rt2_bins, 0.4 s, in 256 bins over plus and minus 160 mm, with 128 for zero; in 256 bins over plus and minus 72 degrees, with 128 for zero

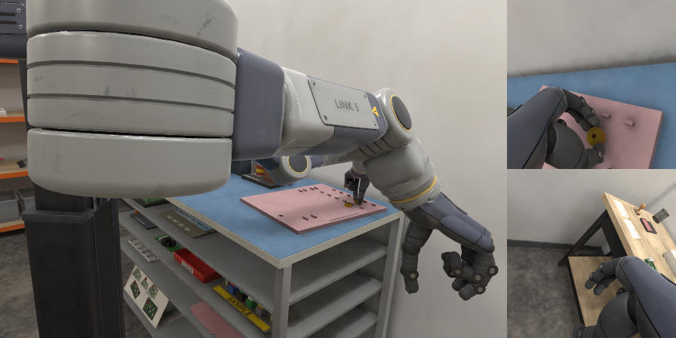R 493 -241 175, 1 0 -100, 100 0 1, 49, tips 15 14 125, 24 79 126, 6 78 125, -10 40 66, -21 40 60. L 605 520 30, 0 0 -100, -11 -99 0, 24, tips 15 -30 123, 23 -68 125, 6 -69 124, -10 -40 65, -21 -39 59. Base. Camera 251 -658 428, -2 97 -25, 100 3 4

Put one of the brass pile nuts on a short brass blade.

0 128 128 128 128 128 128 124 128 128 128 128 128 128 128 128 128 128 128 128 128 128 128 128 128 127 128 128 128 157 128 143 131 129 121 129 128 121 130 128 128 130 128 128 130 128 128 128
